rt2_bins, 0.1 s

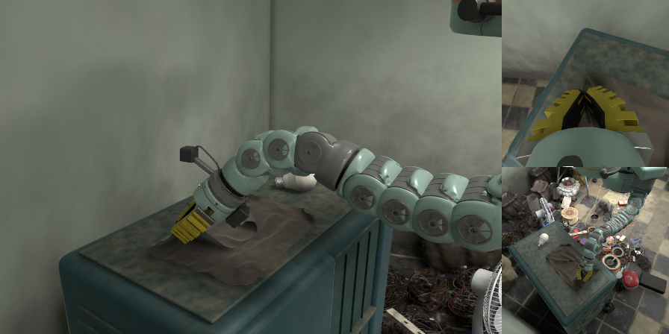R 647 -480 68, 57 -41 -71, -55 -84 5, 0. Camera 867 180 427, -44 -83 -34, -88 47 0

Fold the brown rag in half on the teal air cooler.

0 125 131 133 129 127 129 255
